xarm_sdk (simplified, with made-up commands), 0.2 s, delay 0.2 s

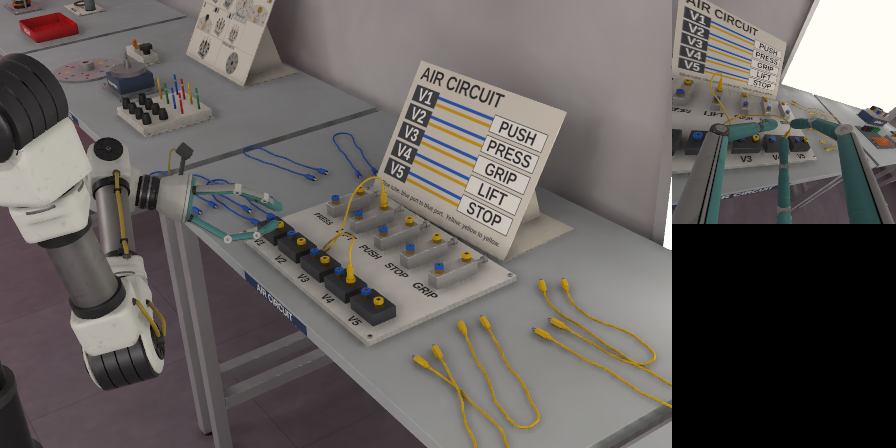R 499 -250 170, 49 -82 -29, -87 -50 -7, 24, tips 0 -18 200, 16 9 199, -16 9 199. Base. Camera -690 -1006 902, 77 41 -48, 43 -90 -7
arm.set_servo_cartesian([499.4, -249.9, 169.6, -167.3, -72.6, -72.2])
arm.set_gripper_position(115)
arm.move_thumb(0.0, -18.0, 199.6)
arm.move_index(16.1, 8.7, 199.3)
arm.move_middle(-16.0, 8.9, 199.5)
base.move(0.0, 0.0, 0.0)

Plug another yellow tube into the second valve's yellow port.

arm.set_servo_cartesian([477.3, -340.2, 166.1, -168.6, -63.4, -89.9])
arm.set_gripper_position(116)
arm.move_thumb(0.0, -18.3, 200.3)
arm.move_index(16.7, 9.3, 199.6)
arm.move_middle(-15.7, 9.6, 199.2)
